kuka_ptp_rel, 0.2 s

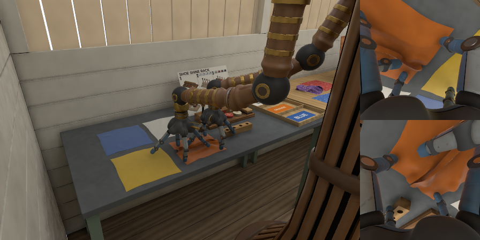R joints -36 18 -12 57 3 -74 51, 485 146 18, 0 0 -100, 100 -9 1, 132, tips 0 -80 180, 144 0 159, 0 72 179, -137 -2 165. L joints 7 -4 6 82 0 -78 -31, 482 340 18, 0 1 -100, -95 30 0, 119, tips 0 73 179, 138 0 165, 0 -66 178, -141 0 162. Torso joints 693. Base. Camera -363 844 640, 78 -46 -42, -51 -86 -1

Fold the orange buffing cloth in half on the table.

R: PTP_REL {A1 0.01, A2 -0.03, A3 0.00, A4 0.05, A5 -0.01, A6 0.00, A7 -0.01}
R: GRIP(179.5)
R: SET_thumb({thumb_x 0.0, thumb_y -8.0, thumb_z -1.6})
R: SET_middle({middle_x 0.0, middle_y 10.6, middle_z -2.1})
R: SET_ring({ring_x -5.5, ring_y 0.8, ring_z -4.3})
L: GRIP(145.4)
L: SET_thumb({thumb_x 0.0, thumb_y 3.4, thumb_z -0.9})
L: SET_index({index_x 1.1, index_y 0.0, index_z -0.9})
L: SET_middle({middle_x 0.0, middle_y -6.1, middle_z -0.7})
L: SET_ring({ring_x 1.1, ring_y 0.0, ring_z 0.9})
